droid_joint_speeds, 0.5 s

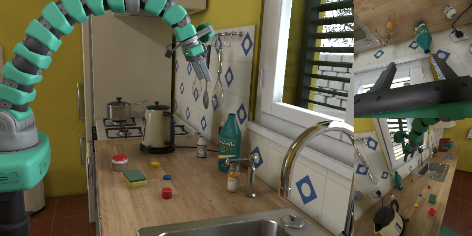R joints 18 10 -5 14 13 22 -10, 707 -104 398, 44 -3 -90, 5 100 -1, 79. Torso joints 442. Camera 291 -1172 496, 28 94 -22, 96 -28 3

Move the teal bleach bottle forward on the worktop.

[-0.05, 0.13, -0.11, -0.07, 0.01, -0.13, 0.27, 0.28, 0.000]
